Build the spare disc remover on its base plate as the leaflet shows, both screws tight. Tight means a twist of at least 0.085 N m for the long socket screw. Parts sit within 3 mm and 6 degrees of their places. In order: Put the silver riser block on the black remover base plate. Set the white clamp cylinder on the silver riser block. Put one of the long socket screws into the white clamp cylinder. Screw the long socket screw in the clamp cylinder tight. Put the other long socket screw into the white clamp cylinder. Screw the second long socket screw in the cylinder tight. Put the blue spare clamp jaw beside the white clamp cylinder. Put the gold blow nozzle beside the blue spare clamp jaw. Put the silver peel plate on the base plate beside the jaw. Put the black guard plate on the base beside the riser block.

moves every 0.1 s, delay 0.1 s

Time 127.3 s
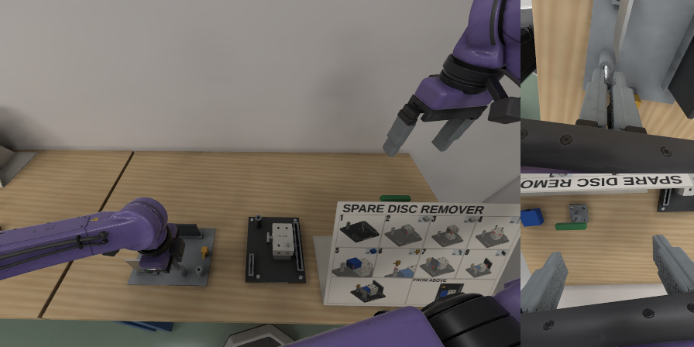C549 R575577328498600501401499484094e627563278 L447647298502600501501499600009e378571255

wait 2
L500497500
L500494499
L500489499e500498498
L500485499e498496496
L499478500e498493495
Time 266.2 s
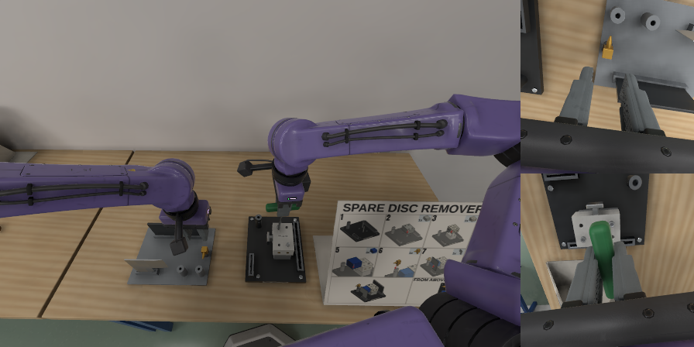C549 R514621322498600501491499600017e597549307 L461635311500600502400500502032e399543268

R500498500500512500500
R500499500500512500500
R500500500500512500500
R500500500500511500500
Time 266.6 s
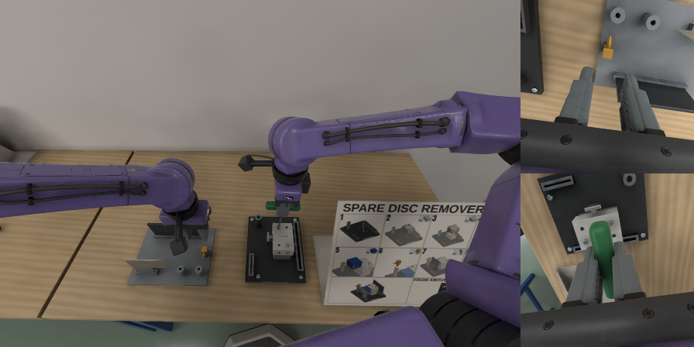C549 R514621322498600501504499600017e597548307 L461635311500600502400500502032e399543268

R500499501500509500500
R500498500
R500497500
R500497500
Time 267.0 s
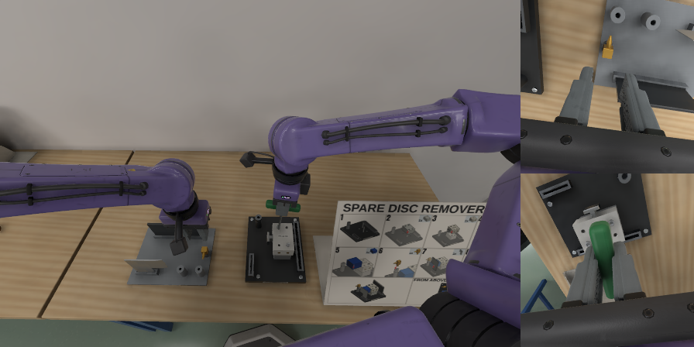C549 R514621322499600500513500599017e596546307 L461635311500600502400500502032e399543268

R499497500
hold
R498499500
hold
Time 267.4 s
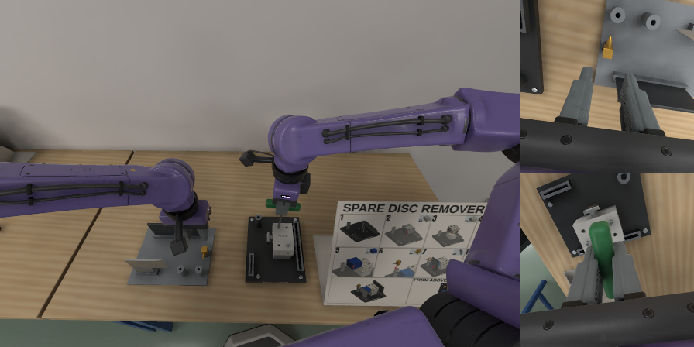C549 R514620322499600501513499599017e596546306 L461635311500600502400500502032e399543268

R500500500
hold
hold
hold
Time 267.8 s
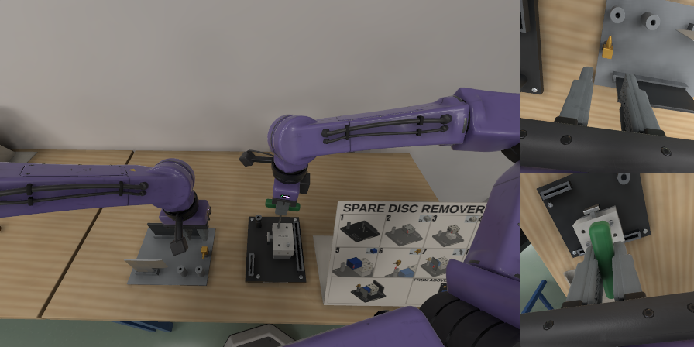C549 R514620322499600501513499599017e596546306 L461635311500600502400500502032e399543268

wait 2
R499500501500500499500
R500500503
R500501504
R500501504500500499500
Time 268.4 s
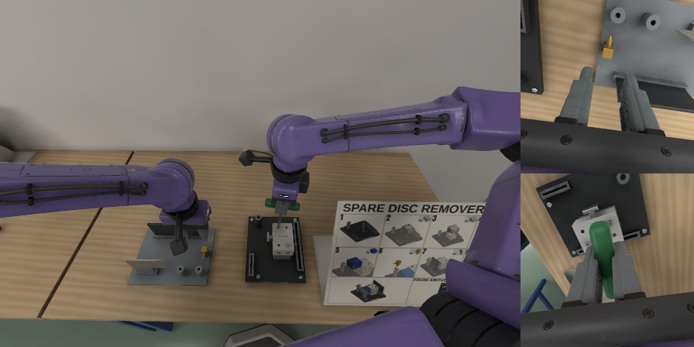C549 R514620323499600501513499599017e596546307 L461635311500600502400500502032e399543268

hold
R501500501
hold
hold
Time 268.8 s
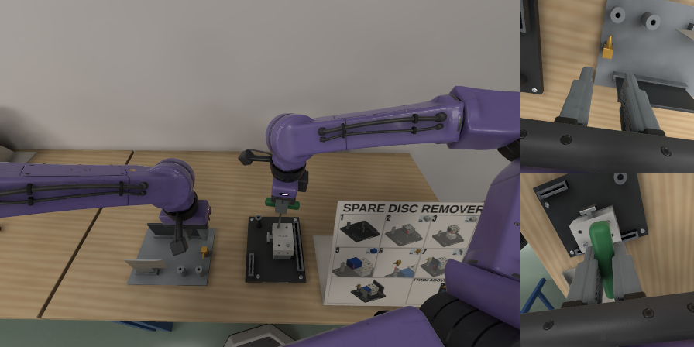C549 R514620323500600501513499599017e595546307 L461635311500600502400500502032e399543268

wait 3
R500500500
hold
R500501500
hold
R500502500
hold
R499502501
R500500500
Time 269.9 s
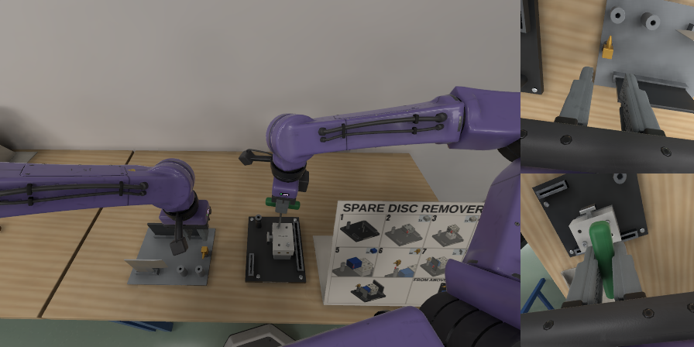C549 R514620324500600501513499599017e595546307 L461635311500600502400500502032e399543268

hold
R500500500
hold
hold
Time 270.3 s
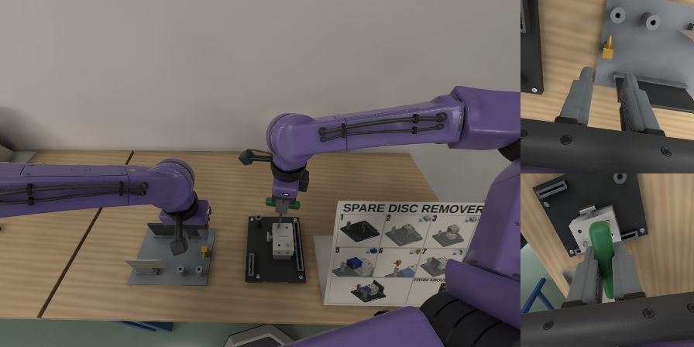C549 R514620324500600501513499599017e595546307 L461635311500600502400500502032e399543268

hold
R500499500
hold
R499498500
R499499500
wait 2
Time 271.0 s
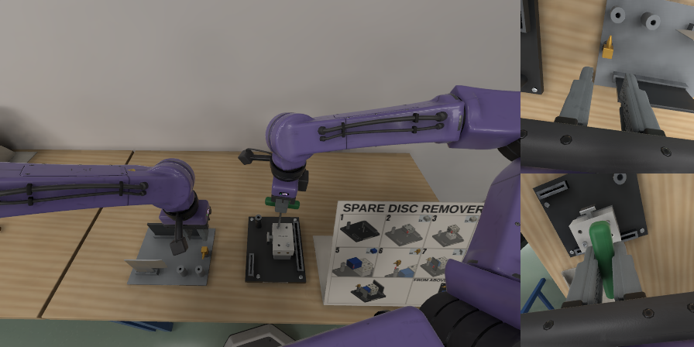C549 R514620324500600501513499599017e595545307 L461635311500600502400500502032e399543268

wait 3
R500501499
hold
R500501500
hold
R500500501
